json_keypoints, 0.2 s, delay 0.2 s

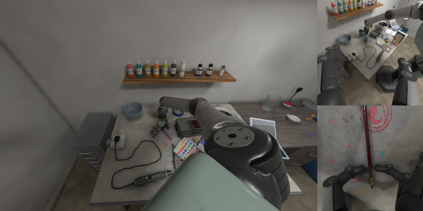R 528 -484 0, 0 0 -100, 12 99 0, 19, tips 0 -20 129, 23 103 129, 0 17 130, -23 103 129. L 479 201 595, 0 -88 -48, -100 0 2, 126, tips 0 76 145, 23 -74 147, 0 -74 147, -23 -74 147. Base. Head -43 41. Camera 116 -58 804, 55 -51 -66, -68 -73 0
{"right": {"points": [527.7, -484.4, 120.1, 525.5, -504.0, 0.1, 530.2, -465.0, 0.1], "thumb": [0.0, -20.1, 128.9], "index": [23.0, 103.0, 128.8], "middle": [0.0, 16.9, 130.1], "ring": [-23.0, 103.0, 128.8]}, "left": {"points": [479.3, 305.9, 652.7, 405.9, 200.4, 596.0, 551.9, 201.1, 593.7], "thumb": [0.0, 75.8, 144.9], "index": [23.0, -74.1, 146.5], "middle": [0.0, -74.1, 146.5], "ring": [-23.0, -74.1, 146.5]}, "base": [0.0, 0.0, 0.000], "head": [-0.750, 0.720]}

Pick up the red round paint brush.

{"right": {"points": [527.7, -483.7, 115.4, 525.5, -504.4, -4.6, 530.5, -463.1, -4.6], "thumb": [0.0, -20.0, 129.5], "index": [23.0, 102.9, 129.3], "middle": [0.0, 18.5, 130.7], "ring": [-23.0, 102.9, 129.3]}, "left": {"points": [479.1, 306.6, 652.5, 405.7, 201.1, 595.8, 551.8, 201.8, 593.7]}, "base": [0.1, 0.1, 0.000]}
